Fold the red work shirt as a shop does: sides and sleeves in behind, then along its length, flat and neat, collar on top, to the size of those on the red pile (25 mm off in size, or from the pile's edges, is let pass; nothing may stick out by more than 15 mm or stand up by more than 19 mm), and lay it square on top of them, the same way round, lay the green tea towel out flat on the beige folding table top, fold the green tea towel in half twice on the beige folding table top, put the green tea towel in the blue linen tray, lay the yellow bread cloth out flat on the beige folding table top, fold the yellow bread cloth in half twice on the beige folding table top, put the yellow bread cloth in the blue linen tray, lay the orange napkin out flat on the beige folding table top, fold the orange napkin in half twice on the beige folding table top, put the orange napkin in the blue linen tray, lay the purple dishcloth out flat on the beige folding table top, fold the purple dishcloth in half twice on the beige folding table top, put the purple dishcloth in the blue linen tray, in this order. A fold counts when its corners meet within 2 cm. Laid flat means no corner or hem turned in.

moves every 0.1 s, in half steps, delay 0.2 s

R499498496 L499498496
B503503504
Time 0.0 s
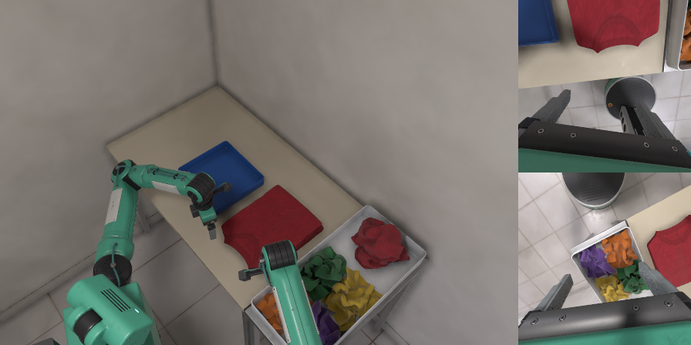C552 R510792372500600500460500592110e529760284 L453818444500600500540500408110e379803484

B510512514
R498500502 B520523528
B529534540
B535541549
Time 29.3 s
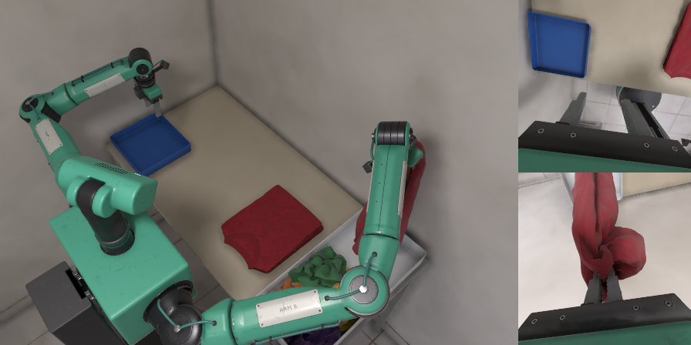C552 R601728445544582537436500577008e553711339 L400770537500600500564501423060e317740503

R497454496e501458504 L500452498e505458503
R499452496e501456504 L499452496e505456503
R499452494e501454504 L499450496e505456503
R499456494e501456504 L499456496e505456503
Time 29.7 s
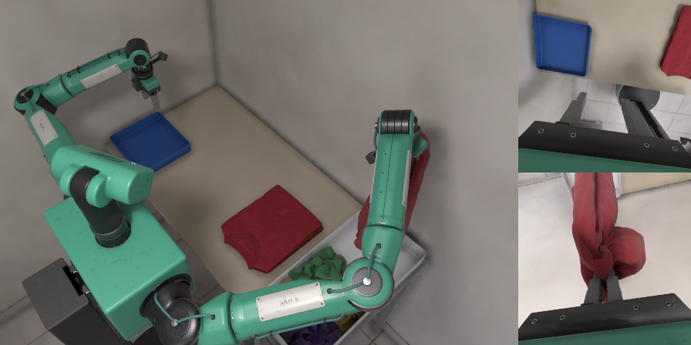C552 R602719445544582537436500576008e553704339 L400762537500600500564501423060e317733503

R499462496e500460502 L499464496e502458502
R499472496e501470504 L499470496e502468502
R499480496 L497480496
hold
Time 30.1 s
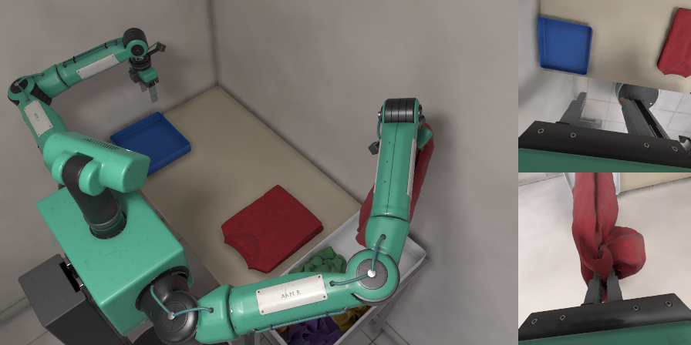C552 R602711445544582537436500577008e553695339 L400753537500600500564500423060e317723503

L499494496
hold
L499496496
hold
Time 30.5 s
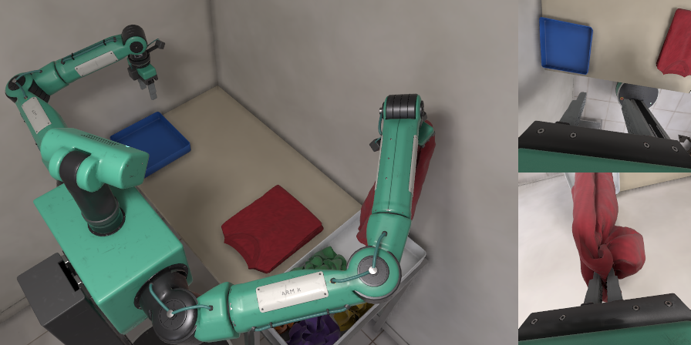C552 R602709445544582537436500577008e553693339 L400751537500600500564501423060e317721503

hold
hold
hold
hold
hold
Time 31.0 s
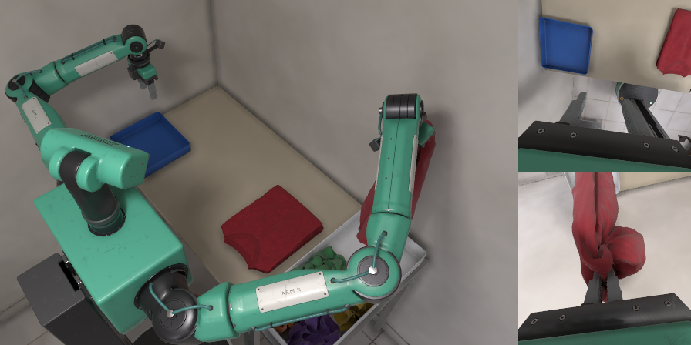C552 R602708445544582537436500577008e553693339 L400751537500600500564501423060e317721503

hold
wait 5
R492496499 L501500496499502496500
R482496502502498498500 L503504494501504494505
R469494510502496498500 L505510489504508487500
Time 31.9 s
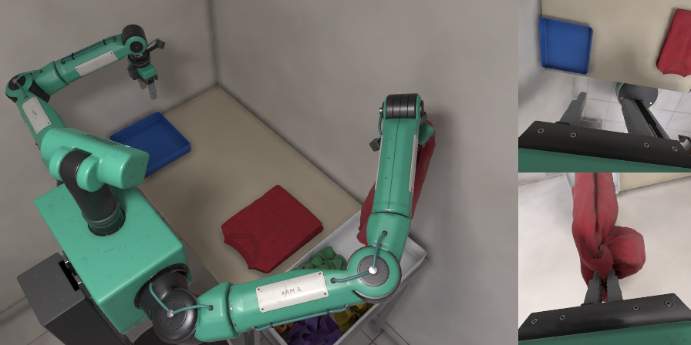C552 R601708445544582537436500577008e553693339 L401751537501600500564500423060e316721503

R456492516504494497500 L508516485505512481504
R443490524504492497500 L510520483505516477500
R437490527504492497500 L512524482506518473500
R433490529504492497500 L514528484506520471500
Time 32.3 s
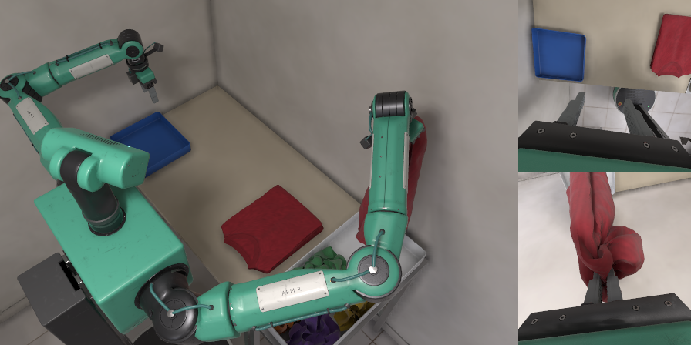C552 R594708448544581539433500574008e553692339 L402754535510599502559496419064e312719500

R434492531504492497500 L514528484506520471503
R436492531504492497500 L514526484506518471500
R436492531504492499500 L514526482506520471500
R434490531504492499500 L514528482506520471500
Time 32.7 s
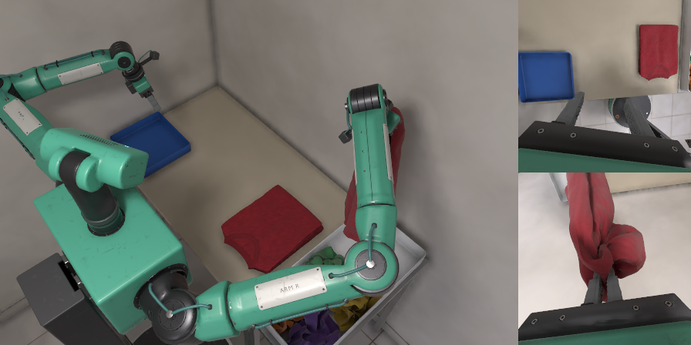C552 R581706455543579544429500571008e552691342 L405760533530595504545489411067e305714492

R435492529504490497500 L514526482506520471503
R435492527504490497500 L514526482506518471500
R433490527504492497500 L514526482506518471500
R433490529504492497500e488482530 L514528482506520471500
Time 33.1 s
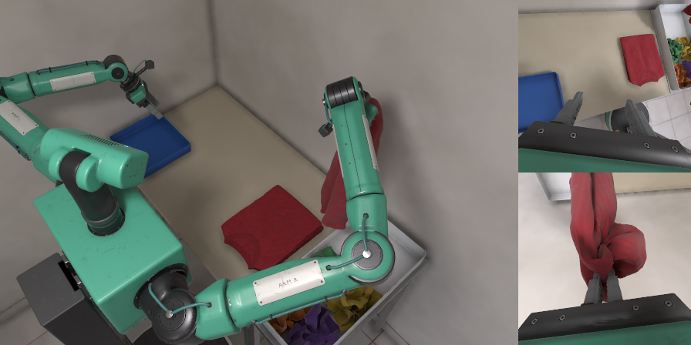C552 R567705463541577548425499566008e551690346 L408767530550587502529485405070e299710485

R435490529504492497500 L512526482506520471504
R435490529504490497500 L512526482508518471500
R433490527504490497500 L514528482508518471500
R435490527504492497500 L514528482506518471500
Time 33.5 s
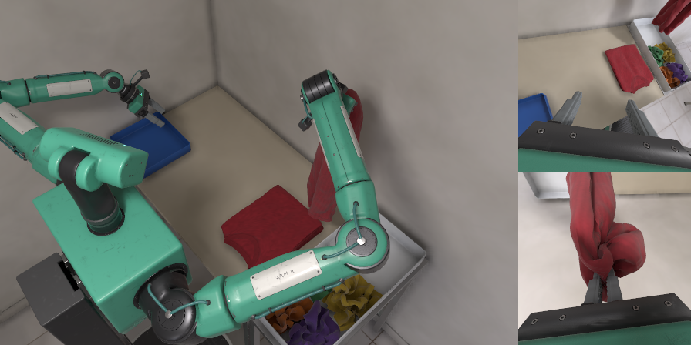C552 R554704470540575552421499562008e549686351 L411773527567574497512485402074e296710481

R435492529504492497500 L514526482506520471503
R436492531504492497500 L514526482506520473500
R436492531504490497500 L514528482506520473500
R437490529504492497500 L512528482506518471500
